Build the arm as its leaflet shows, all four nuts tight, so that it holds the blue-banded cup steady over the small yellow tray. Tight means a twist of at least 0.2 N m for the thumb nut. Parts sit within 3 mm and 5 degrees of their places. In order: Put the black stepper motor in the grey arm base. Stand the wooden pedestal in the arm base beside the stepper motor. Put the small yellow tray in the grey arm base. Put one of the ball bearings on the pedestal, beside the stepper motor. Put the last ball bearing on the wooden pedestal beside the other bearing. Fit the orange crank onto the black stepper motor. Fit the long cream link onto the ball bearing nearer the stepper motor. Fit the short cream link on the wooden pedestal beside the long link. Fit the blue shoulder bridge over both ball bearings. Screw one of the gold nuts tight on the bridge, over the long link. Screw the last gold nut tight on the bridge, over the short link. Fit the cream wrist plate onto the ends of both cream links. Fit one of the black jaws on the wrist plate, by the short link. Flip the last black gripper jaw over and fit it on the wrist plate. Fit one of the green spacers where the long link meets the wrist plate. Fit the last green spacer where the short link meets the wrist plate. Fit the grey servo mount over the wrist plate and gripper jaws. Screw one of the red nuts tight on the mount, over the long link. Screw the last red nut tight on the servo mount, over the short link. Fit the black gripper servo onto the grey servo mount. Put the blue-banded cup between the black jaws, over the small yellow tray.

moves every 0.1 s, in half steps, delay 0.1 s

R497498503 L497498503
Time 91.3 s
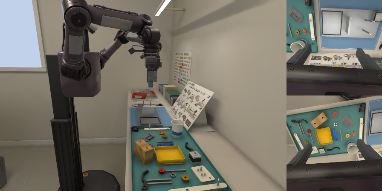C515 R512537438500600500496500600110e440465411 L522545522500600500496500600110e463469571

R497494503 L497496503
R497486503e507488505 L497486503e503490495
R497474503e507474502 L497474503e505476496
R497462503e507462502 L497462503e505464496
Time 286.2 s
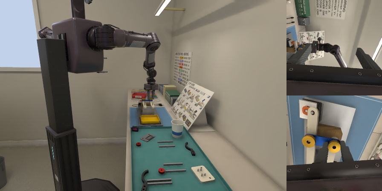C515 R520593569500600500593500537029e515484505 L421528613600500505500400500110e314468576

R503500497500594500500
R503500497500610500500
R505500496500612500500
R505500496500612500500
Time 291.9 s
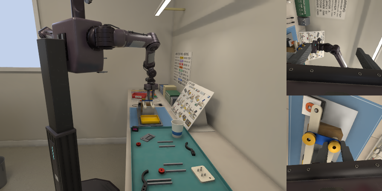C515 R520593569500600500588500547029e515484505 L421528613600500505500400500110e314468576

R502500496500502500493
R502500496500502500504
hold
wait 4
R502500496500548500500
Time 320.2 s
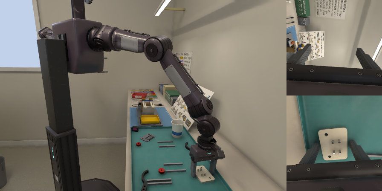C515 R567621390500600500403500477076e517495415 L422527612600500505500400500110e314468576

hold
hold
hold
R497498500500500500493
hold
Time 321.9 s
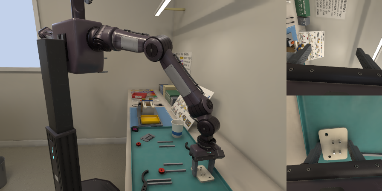C515 R567621390500600500403500477062e517495414 L422527612600500505500400500110e314468576

R465446546500486500500
R447456571500476500500
R441464586500472500500
R439474590501470502500
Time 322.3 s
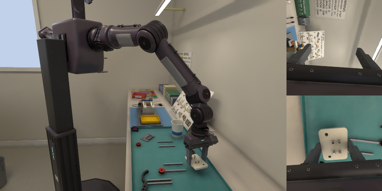C515 R560611399500600499406500467062e509484404 L422527612600500505500400500110e314468576

R439478590501470502500
R438480589500472500500
R438480589500472500500
R439478590500470500500
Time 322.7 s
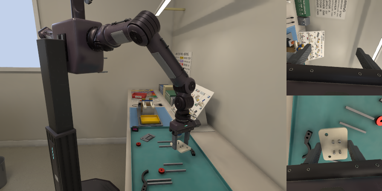C515 R547606419500600499415500447062e503479398 L422528613600500505500400500110e314469576

R443478592501470502500
R446478595501470502500
R450480597500470500500
R453480597500472500500
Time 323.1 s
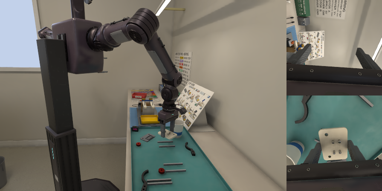C515 R535601439500600500430500429062e503478398 L421527613600500505500400500110e314469576

R455478598501472502500
R457478599501470502500
R458480601500470500500
R460480599500472500500
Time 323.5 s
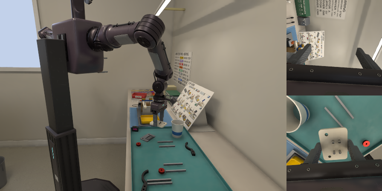C515 R525597461500600500448500415062e510482404 L421528613600500505500400500110e314469576

R462478600500472500500
R465478600500470500500
R464478601500470500500e552528589
R464478601500470500500e549518599
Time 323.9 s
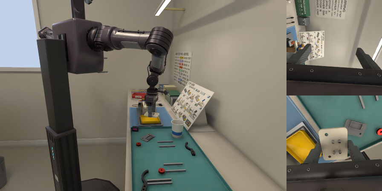C515 R517592484500600500468500405062e520490418 L421528613600500505500400500110e314468576

R466478602500470500500
R466480602500472500500
R469478602500472500500e525508614
R468478598500472500500e519484616
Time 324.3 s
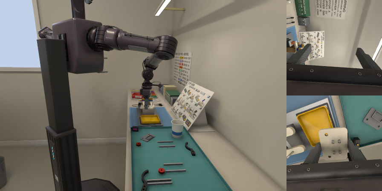C515 R509588507500600500490500401062e529494441 L421528613600500505500400500110e314468576

R476482581502476499500e509468603
R482486561502482499500e502474576
R490492529e499490540
R497498505501498502500e500494510
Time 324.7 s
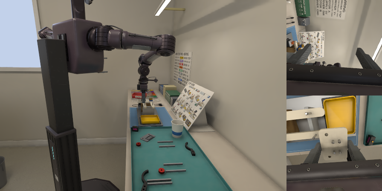C515 R504584525501600500508499400062e531490462 L421528613600500505500400501110e314468576

Re500500500
R502498496
hold
hold
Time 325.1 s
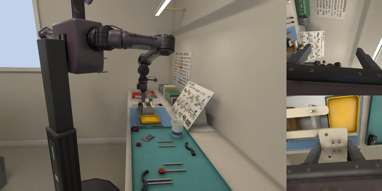C515 R504584526500600500509500400062e531490463 L421528613600500505500400500110e314468576

hold
R500500497
R502500496
hold
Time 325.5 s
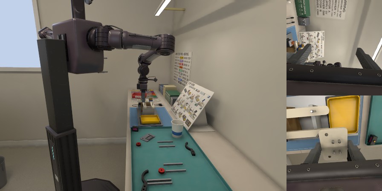C515 R504584526500600500509500400062e531490463 L421528613600500505500400501110e314468576

hold
hold
hold
R515502509
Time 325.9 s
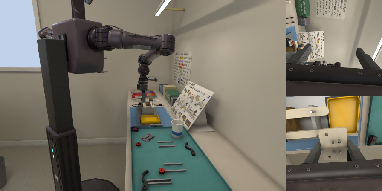C515 R504584526500600500509500400062e531490463 L421528613600500505500400500110e314468576

R531506519
R539508525
R540510527
R534510524
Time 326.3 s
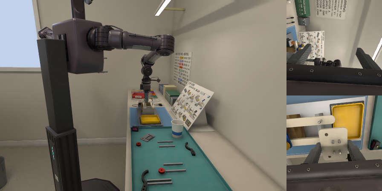C515 R510586531500600500509500400062e531490465 L421528613600500505500400500110e314468576

R524510517
R513510507
R504510499
R500506497
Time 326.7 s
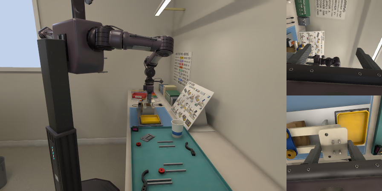C515 R515588535500600500509500400062e531491468 L421528613600500505500400500110e314468576

hold
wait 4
R501498494
hold
hold
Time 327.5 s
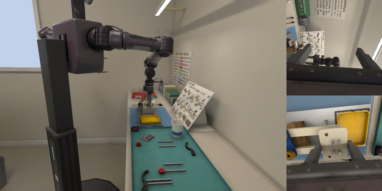C515 R515589535500600500509500400062e531491468 L421528613600500505500400500110e314468576

hold
hold
R500510497
R500522497
R500528497
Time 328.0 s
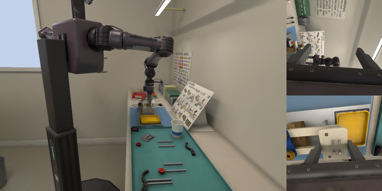C515 R515590535500600500509500400062e530492468 L421528613600500505500400500110e314468576

R502528496
R502518496
R500510497
R500504497
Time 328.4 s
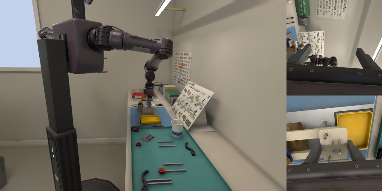C515 R515595535500600500509500400062e530494469 L421528613600500505500400501110e314468576

hold
hold
R500500497500500500513
hold
hold
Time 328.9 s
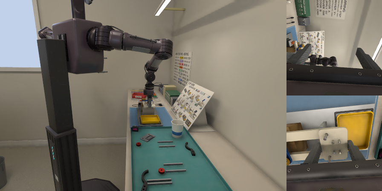C515 R516596535500600500509500400062e530495469 L421528613600500505500400500110e314468576

hold
hold
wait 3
R500478497
R501454494500500500460e505472493
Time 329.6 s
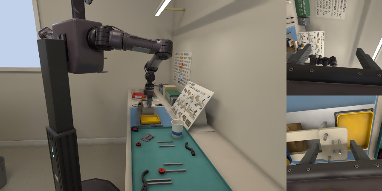C515 R516596535500600500509500400075e530495470 L421528613600500505500400500110e314468576

R506440485500504500460
R515440467500508500460
R526458440501518502460
R539480417501526502467
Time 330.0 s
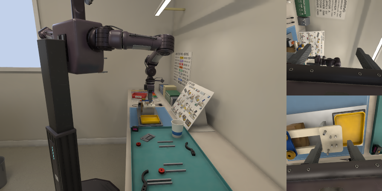C515 R518583530500600500504500400047e532488460 L421528613600500505500400501110e314468576

R544496405500528500500
R546502404500528500500
R544506405498530501500
R543506406498530501500
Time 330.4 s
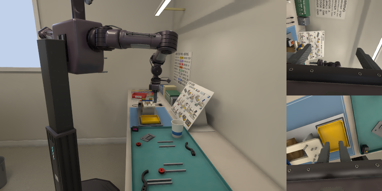C515 R526583513500600501485501401021e530488443 L421527613600500505500400500110e314468576

R543506406500528500500
R546508407500528500500
R546510407500530500500
R543512406500530500500
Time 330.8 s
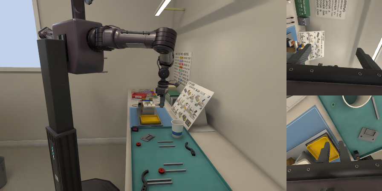C515 R536584492500600500464500407021e524487425 L421528613600500505500400500110e314468576

R543514406499528498500
R544514408499528498500
R544516408500530500500
R542516409500530500500
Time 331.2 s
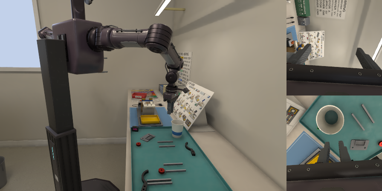C515 R548588470500600500441500419021e515486410 L421527613600500505500400500110e314469576

R541518408500528500500
R541520408500528500500
R544520408500528500500
R542524412499528498500
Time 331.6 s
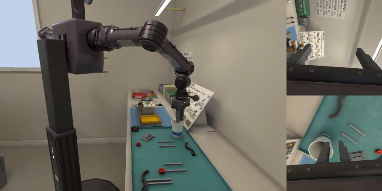C515 R556592452499600500427500432021e512485406 L421527613600500505500400500110e314469576

R533546427499524498500
R523568446500518500500
R512580470
R504578489
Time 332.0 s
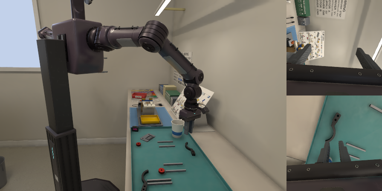C515 R564602436499600500416499446021e513486408 L421527612600500505500400500110e314469576

R499554498e525514531
R496528501e514504520
hold
R496502498
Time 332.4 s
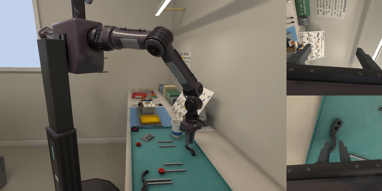C515 R565615435499600500416499447021e518489414 L422527613600501505500400500110e314468576

hold
hold
hold
hold
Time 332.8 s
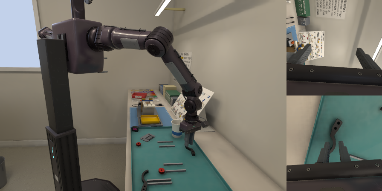C515 R564615435499600500415500447021e518489415 L421527612600500505500400500110e314468576

hold
R497498503
hold
hold
hold
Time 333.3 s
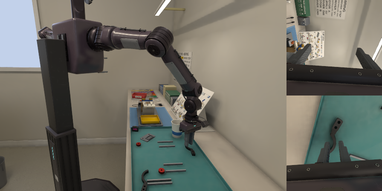C515 R564615435499600500415500447021e518489415 L421527613600500505500400500110e314468576

R497512497
R497526497499502498500
R496528498
R497520500
